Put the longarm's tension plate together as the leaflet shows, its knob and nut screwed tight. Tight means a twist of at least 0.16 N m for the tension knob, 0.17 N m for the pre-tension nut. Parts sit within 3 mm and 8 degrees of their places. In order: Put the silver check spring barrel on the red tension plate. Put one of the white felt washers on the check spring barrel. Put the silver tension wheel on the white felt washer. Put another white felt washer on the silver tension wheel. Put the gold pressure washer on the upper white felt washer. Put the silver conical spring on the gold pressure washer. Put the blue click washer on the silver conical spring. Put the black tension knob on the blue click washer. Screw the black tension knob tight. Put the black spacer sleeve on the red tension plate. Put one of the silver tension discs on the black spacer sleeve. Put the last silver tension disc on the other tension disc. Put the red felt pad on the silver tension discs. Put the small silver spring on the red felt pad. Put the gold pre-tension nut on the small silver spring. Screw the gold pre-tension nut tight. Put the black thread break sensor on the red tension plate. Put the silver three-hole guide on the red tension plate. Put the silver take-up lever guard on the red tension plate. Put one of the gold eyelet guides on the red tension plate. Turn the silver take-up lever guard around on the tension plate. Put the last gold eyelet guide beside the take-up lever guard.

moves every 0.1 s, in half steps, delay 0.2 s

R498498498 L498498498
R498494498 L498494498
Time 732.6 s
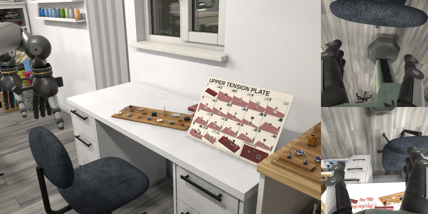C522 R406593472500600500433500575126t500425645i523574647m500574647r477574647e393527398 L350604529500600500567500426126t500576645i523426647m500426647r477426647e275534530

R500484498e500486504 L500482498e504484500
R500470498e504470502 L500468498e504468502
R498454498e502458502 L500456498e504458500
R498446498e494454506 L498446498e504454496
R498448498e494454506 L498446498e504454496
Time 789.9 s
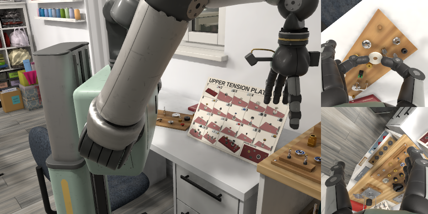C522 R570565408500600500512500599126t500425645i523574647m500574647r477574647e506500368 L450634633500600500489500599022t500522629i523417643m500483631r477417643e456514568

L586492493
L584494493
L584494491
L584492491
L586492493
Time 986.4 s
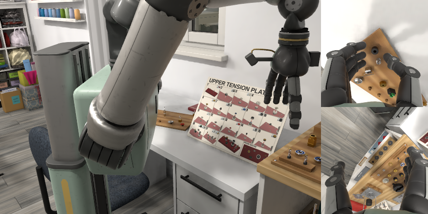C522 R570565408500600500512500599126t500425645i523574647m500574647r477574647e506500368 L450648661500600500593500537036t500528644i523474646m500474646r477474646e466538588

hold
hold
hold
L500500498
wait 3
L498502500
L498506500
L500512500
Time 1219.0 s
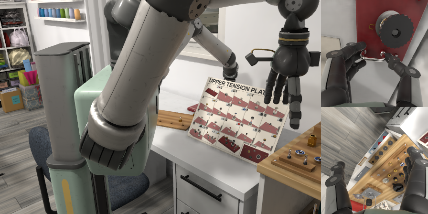C522 R570565408500600500512500599126t500425645i523574647m500574647r477574647e506500368 L583647609495600498572505569045t500530645i523474646m500467647r477475646e530531569

Lr500499500
Lt500496499m500508499r500501500
L498498500t500494499i500501500m500509499
L498500500t500493499i500502500m500510499
L498500500t500494499m500508499
Lt500496499
Lt500498500i500499500m500507499r500499500
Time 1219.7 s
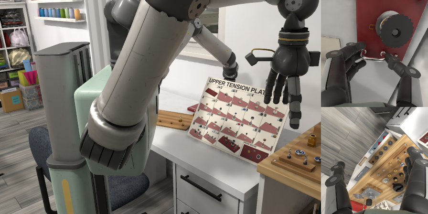C522 R570565408500600500512500599126t500425645i523574647m500574647r477574647e506499368 L583647609496600499572504569044t500529645i523475646m500467647r477475646e530531569

Li500498500
Lt500499500m500505499
Lt500499500i500501500m500502500
Lt500500499i500501500m500499500
Lt500501500
Li500499500m500499500r500499500
Lt500502500i500498500r500498500
Lt500504500i500496500m500497500r500496500
Lt500508500i500491500m500494500r500491500
Lt500511500i500488500m500490499r500489500
Lt500508500m500493499r500490500
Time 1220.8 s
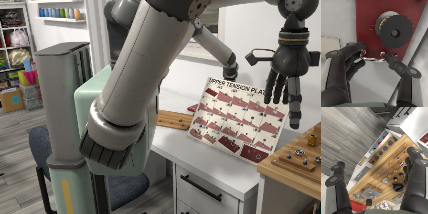C522 R570565408500600500512500599126t500425645i523574647m500574647r477574647e506499368 L583647609495600499572504569050t500532645i523473646m500464647r477472646e530531569

Li500494500m500497499r500494500
Lm500501500
Lm500503500
Lm500503500
hold
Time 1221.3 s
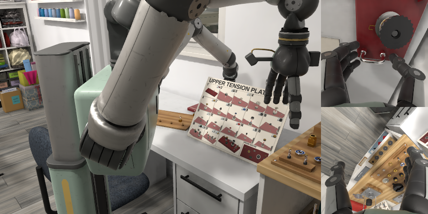C522 R570565408500600500512500599126t500425645i523574647m500574647r477574647e506499368 L583647609495600499572504569066t500541645i523461646m500457646r477460646e530531569

hold
L498490498
L498480498
L496468498
L496458498
L494448498
L492444498
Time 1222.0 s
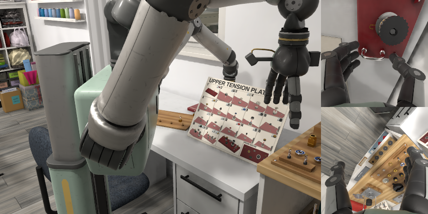C522 R570565408500600500512500599126t500425645i523574647m500574647r477574647e506499368 L583643609495600499572504569065t500541645i523461646m500459646r477460646e529529569

L494462498
hold
hold
hold
L480490501500486500500t500498500i500502500m500502500r500502500
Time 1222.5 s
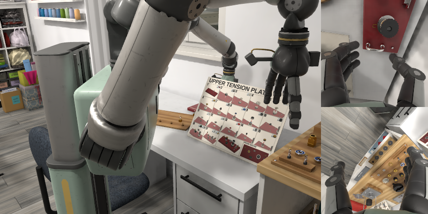C522 R570565408500600500512500599126t500425645i523574647m500574647r477574647e506500368 L582633609496600499572504569065t500541645i523461646m500459646r477460646e526524566

L462482503498472500500t500495500i500505500m500505500r500505500
L452482508498464498500t500491500i500508500m500509500r500509500
L448490508500464498500t500489500i500510500m500511500r500511500
L446494506498464500500t500488500i500511500m500511500r500511500
L448494508498464500500t500498500i500501500m500501500r500501500
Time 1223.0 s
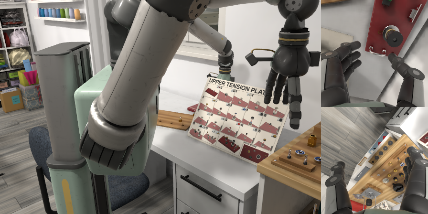C522 R570565408500600500512500599126t500425645i523574647m500574647r477574647e506499368 L576631610496600497559505581056t500538645i523465646m500464646r477465647e520521569

L448496508500464500500t500494499i500503500m500503500r500503500e464492511
L450498508500466500500t500498500r500502500e466494511
L456500508498466500500t500496500i500504500m500505500r500504500
L460506507498464500500t500498500i500501500m500501500r500501500
L462508511498464500500t500493498i500503499m500503499r500504499
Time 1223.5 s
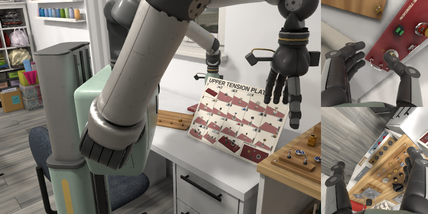C522 R570565408500600500512500599126t500425645i523574647m500574647r477574647e506499368 L562631613498600495529505596038t500528645i523473646m500472646r477473647e507519573

L460508513498464500500t500499500i500501500m500502500r500501500
L460510509500466500500t500497499i500502500r500502500
L460510507500466500500t500502501i500500501m500500501r500500501
L460510509498464500500
L460510511498464500500
